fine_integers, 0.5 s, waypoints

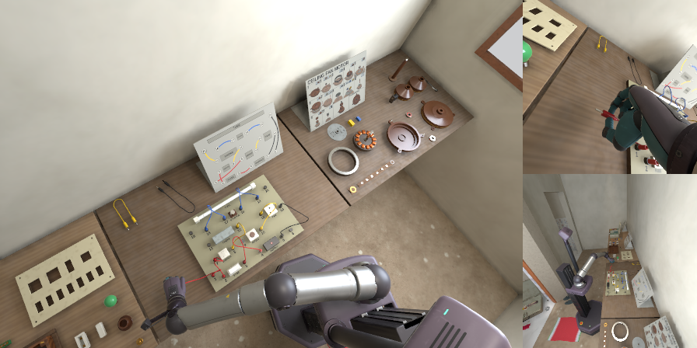R 262 672 97, -1 5 -100, 100 6 0, 0, tips 17 35 106, 19 56 108, 7 45 63, -10 43 56, -22 41 51. Base. Camera 162 458 1323, 35 -21 -91, -32 -94 9
26161,67156,9726,-21324,-22536,-518,20,1745,3547,10622,1897,5644,10762,679,4490,6320,-1029,4266,5648,-2182,4146,5094,0,0,0

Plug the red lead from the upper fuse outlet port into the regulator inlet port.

23651,73109,10583,-17838,-25287,-563,0,1864,4475,10213,2046,4791,10288,677,4491,6310,-1042,4285,5633,-2145,4147,5080,0,-2,0
